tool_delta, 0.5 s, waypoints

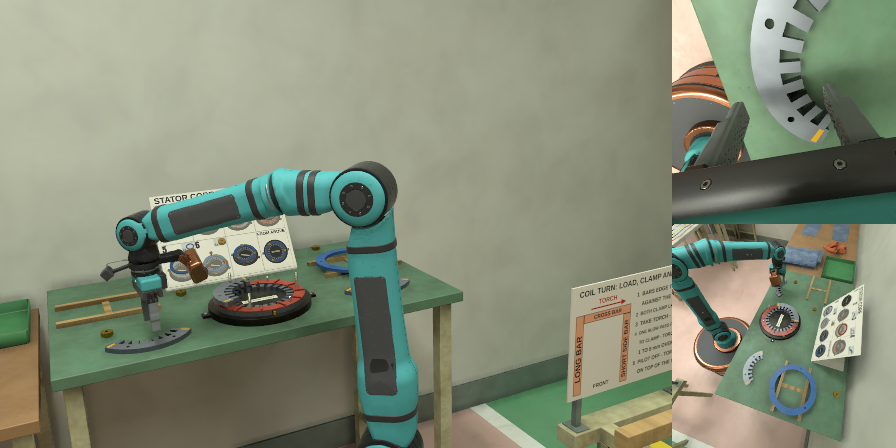R -470 577 1449, 1 100 1, -48 0 88, 70. Base. Camera 641, -1 24 97, 100 5 0

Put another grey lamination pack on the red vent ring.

R507496550501500503500 B500500500
